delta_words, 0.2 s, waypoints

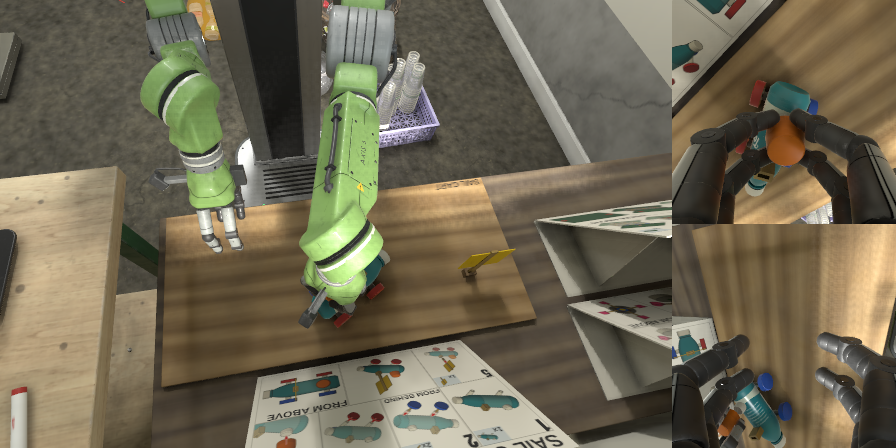R -167 578 245, 6 94 -34, -13 34 93, 60, tips 18 -38 147, 18 38 146, -18 38 146, -18 -38 147. L 25 612 141, 0 100 0, -85 0 53, 8, tips 20 12 145, 18 -12 144, -18 -11 144, -18 13 145. Base. Camera 740, 4 91 41, 100 -5 0

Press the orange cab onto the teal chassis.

R right 0 tipaway 0 close 1t500501500i500500500m500500500r500500500 L right 3 down 14 away 1 tipaway 0 close 8t498490496i502516493m502513494r502484493 B500500500
